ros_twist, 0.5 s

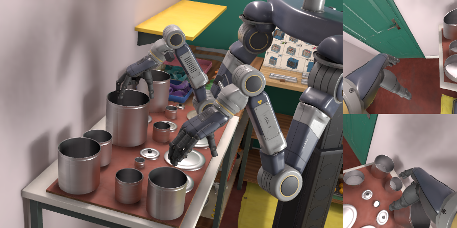R 483 -257 312, 0 0 -100, 99 -17 0, 93, tips 15 -6 125, 24 101 126, 6 103 125, -10 41 66, -21 39 59. L 459 202 338, 0 0 -100, -100 0 0, 96, tips 15 12 123, 21 -106 124, 4 -106 125, -13 -107 122, -28 -104 102. Base. Camera 896 1106 910, -34 -84 -42, -94 33 9

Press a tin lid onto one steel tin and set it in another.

right_twist: {linear: {x: -0.138, y: -0.152, z: -0.037}, angular: {x: 0.00, y: 0.00, z: -0.48}}
right_gripper: {position: 0.080}
right_thumb: {thumb_x: 0.000, thumb_y: 0.008, thumb_z: 0.001}
right_index: {index_x: 0.000, index_y: -0.007, index_z: 0.001}
right_middle: {middle_x: 0.000, middle_y: -0.011, middle_z: 0.001}
right_ring: {ring_x: 0.000, ring_y: 0.000, ring_z: 0.000}
right_little: {little_x: -0.001, little_y: 0.000, little_z: 0.000}
left_twist: {linear: {x: 0.000, y: 0.000, z: 0.000}, angular: {x: 0.00, y: 0.00, z: 0.00}}
left_gripper: {position: 0.096}
left_thumb: {thumb_x: 0.000, thumb_y: 0.000, thumb_z: 0.000}
left_index: {index_x: 0.000, index_y: 0.000, index_z: 0.000}
left_middle: {middle_x: 0.000, middle_y: 0.000, middle_z: 0.000}
left_ring: {ring_x: 0.000, ring_y: 0.000, ring_z: 0.000}
left_little: {little_x: 0.000, little_y: 0.000, little_z: 0.000}
cmd_vel: {linear: {x: 0.000, y: 0.000}, angular: {z: 0.000}}
